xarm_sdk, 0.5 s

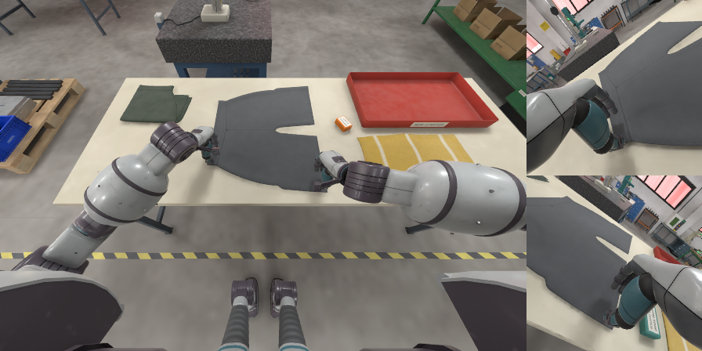R 476 -212 56, 4 -1 -100, 100 -1 4, 50, tips 21 23 153, 30 93 154, 6 93 155. L 586 206 53, 4 0 -100, -100 1 -4, 49, tips 21 -23 153, 30 -93 155, 6 -93 154. Base. Head 0 62. Camera 176 0 632, 47 0 -88, 0 -100 0
right.set_servo_cartesian([475.8, -212.3, 56.0, 177.9, 0.3, 89.4])
right.set_gripper_position(358)
right.move_thumb(21.3, 22.6, 153.2)
right.move_index(29.7, 93.2, 154.3)
right.move_middle(6.0, 93.1, 154.6)
left.set_servo_cartesian([585.8, 205.6, 52.6, -177.9, -0.3, -90.6])
left.set_gripper_position(353)
left.move_thumb(21.5, -23.2, 153.0)
left.move_index(29.6, -92.7, 154.7)
left.move_middle(6.0, -93.2, 154.2)
base.move(0.0, 0.0, 0.0)
head.move(0.0, 62.1)

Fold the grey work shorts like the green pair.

right.set_servo_cartesian([475.2, -211.7, 39.0, 177.9, 0.3, 89.4])
right.set_gripper_position(361)
right.move_thumb(21.4, 22.1, 153.5)
right.move_index(29.7, 93.4, 154.3)
right.move_middle(5.9, 93.1, 154.8)
left.set_servo_cartesian([589.8, 204.5, 38.1, -177.9, -0.3, -90.6])
left.move_thumb(21.7, -22.5, 152.9)
left.move_index(29.6, -92.8, 154.6)
left.move_middle(6.0, -93.4, 154.1)
head.move(-0.1, 62.0)
